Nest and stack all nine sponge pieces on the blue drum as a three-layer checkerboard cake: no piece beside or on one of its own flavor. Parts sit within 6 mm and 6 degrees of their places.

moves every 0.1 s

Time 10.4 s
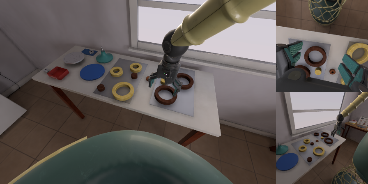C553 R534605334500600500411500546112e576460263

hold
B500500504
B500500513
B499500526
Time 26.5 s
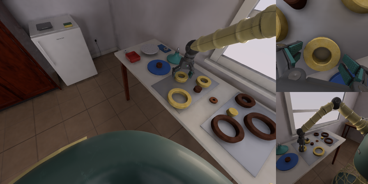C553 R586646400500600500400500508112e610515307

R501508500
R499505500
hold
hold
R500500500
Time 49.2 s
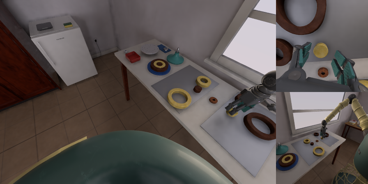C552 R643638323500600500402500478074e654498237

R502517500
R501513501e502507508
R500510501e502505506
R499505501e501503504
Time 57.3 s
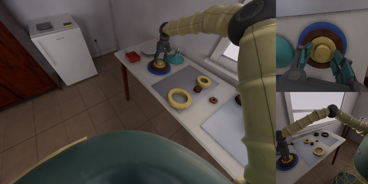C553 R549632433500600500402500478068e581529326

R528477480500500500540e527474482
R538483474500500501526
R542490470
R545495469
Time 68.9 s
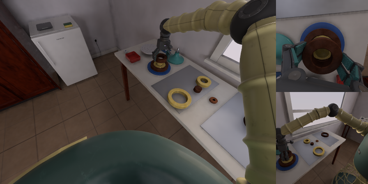C553 R548629434500600500402500478098e581529326

R500511499
R500512499
R500510500
R500510499
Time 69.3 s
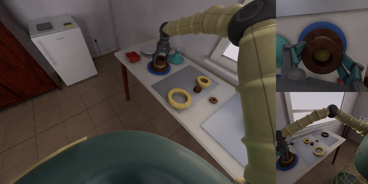C553 R548634433500600500402500478098e581531326

R500511499
R500511500
R499510500
R499507500
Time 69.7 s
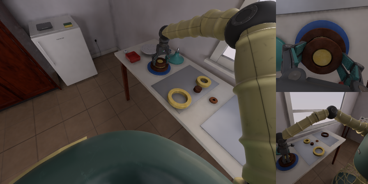C553 R548639433500600500403500478098e581533327

R500504500
hold
hold
R500501500500500500514
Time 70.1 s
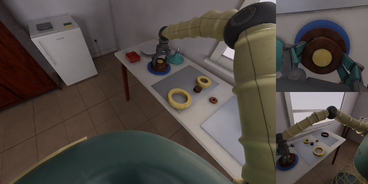C553 R548639433500600500402500478098e580534328

hold
hold
hold
hold
hold
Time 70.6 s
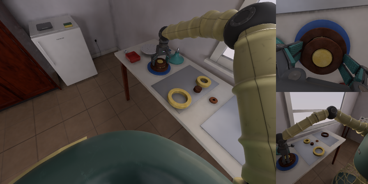C553 R548640433500600500402500478112e580534328

R501489500
R502478498500500500460
R505467491500500500460e509477489
R508464481500500500460e516469483
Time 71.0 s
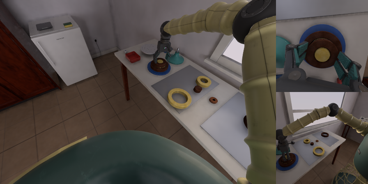C553 R549632432500600500402500478091e582528325

R514471468500500500460
R518483456
R521494451
R522500451
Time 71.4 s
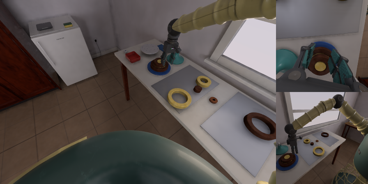C552 R558623412500600501403501478052e592511313

R523501451e529474471
R525500450e530476470
R525499449e527477469
R523500449
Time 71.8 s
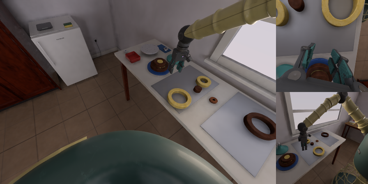C553 R568623391500600501402500478052e604499300

R522501450
R522501451
R522501450e521483468
R522501450
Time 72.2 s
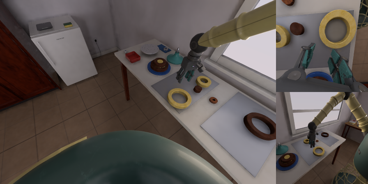C553 R577624369500600501402500478052e613490286

R521505454
R518511460
R512518472
R506521483
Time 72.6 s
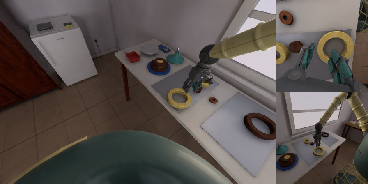C552 R584630354500600501402500478052e618486277

R503519492e503507506
R501514496
R500507499
R500503500
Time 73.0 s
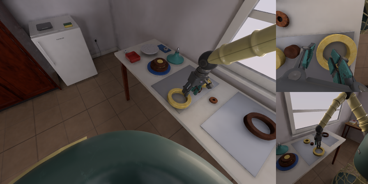C553 R584635352500600500402500478052e618488279

hold
hold
R499500500
hold
R499501500
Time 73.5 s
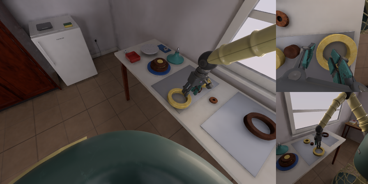C553 R584635352500600500402500478052e618488279

R501508501
R503515501
R503516501
R501511501
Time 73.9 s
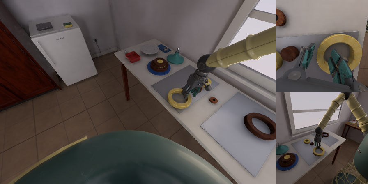C553 R585640353500600500403500478052e618490282

R500506500
R499503499
hold
R500500500
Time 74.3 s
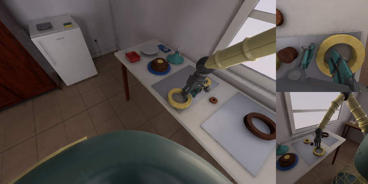C553 R585642353500600500403500478052e617491283

hold
hold
R500500500500500500460
R499500500500500500460
R499499500500500500460
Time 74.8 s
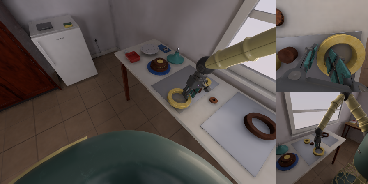C553 R585642353500600500402500478029e617491283

R500499500500500500471
R500499500
R499494500
R499487500
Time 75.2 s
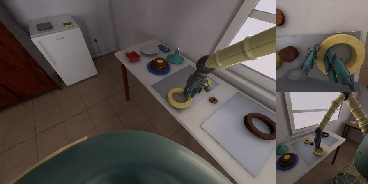C553 R585640353500600500403500478029e617491283

R499481500
R500478501e507494486
R500482501
R500488500
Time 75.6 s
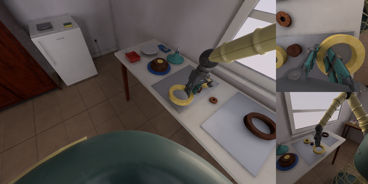C552 R585632353500600500403500478029e618487278

R500494500
hold
hold
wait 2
R498489502
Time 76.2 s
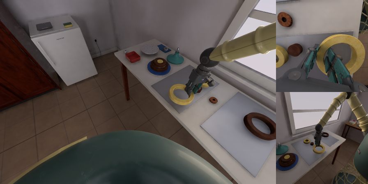C553 R585631353500600500403500478029e619487277

R497478506
R494471518
R490471531
R488476543e493507516
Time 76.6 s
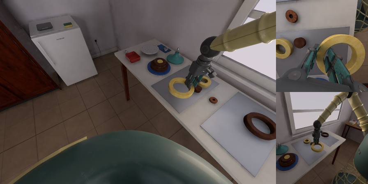C552 R583620361500600500403500478029e617485276

R487483550e491513525
R487489553e487517530
R486493553e484519532
R485495553e482520534
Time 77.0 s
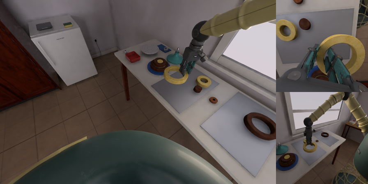C553 R578615380500600499402500478029e612492288

R484496554e481522534
R485499554e480525535
R485501554e478529535
R485502554e477531535
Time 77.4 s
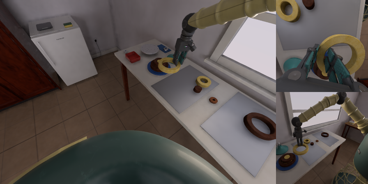C553 R571614406500600499402500478029e603503304

R486504552
R488506549
R488508545
R490510536
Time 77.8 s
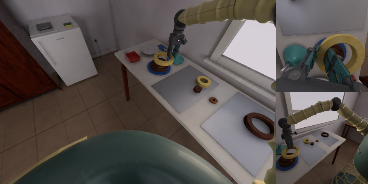C553 R565616428500600499402500478029e592519318

R492512527
R495512516
R497512508
R499508503
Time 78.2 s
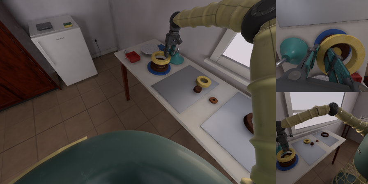C553 R563622436500600500402500478029e586527324

R500504500
hold
hold
R501499499
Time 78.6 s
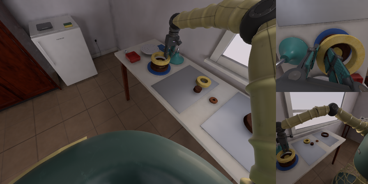C553 R563623436500600500403500478029e586528324

hold
R500500500
R500504500
R499509500
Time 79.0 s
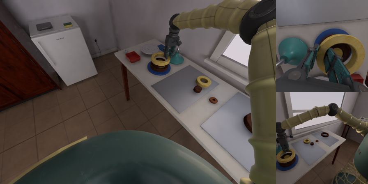C553 R563624436500600500402500478029e587528324

R499511500
R500509500
R500508501500500499500
R499507501501500497500e497504502
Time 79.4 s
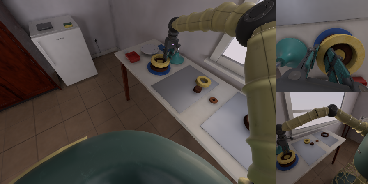C553 R563628437501600500402501478029e586530325

R498507501501500496500
R498505500501500497500
R499502500501500498500
R500500500
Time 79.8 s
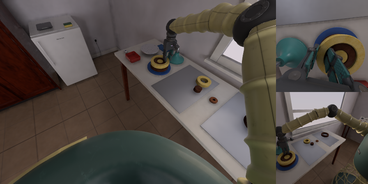C553 R562630437506600502403506478029e584530326

hold
hold
R500500500500500500514
R500500500500500500511
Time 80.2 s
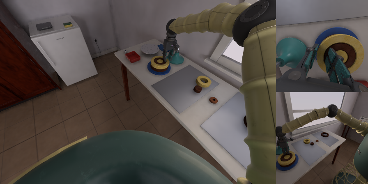C553 R562630437506600502403506478041e584530326

hold
hold
hold
hold
R502492496500501500534
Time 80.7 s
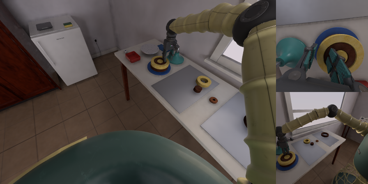C553 R563630437506600502403506478040e584530326

R506484490
R515482478500504500500
R523486466500507501500
R528489461500508502500
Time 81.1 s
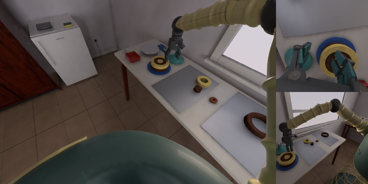C553 R568624428506600502401506484074e590519319

R529492458499509502500e531469472
R528495457499509501500e530472471
R529498456499509501500
R531500454499510501500
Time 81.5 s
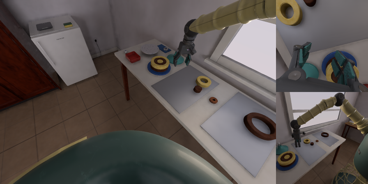C553 R582622407504600501400504499074e603506306

R531500454499510501500
R530501455499509501500e525480469
R530502455499509501500
R530505455499509502500
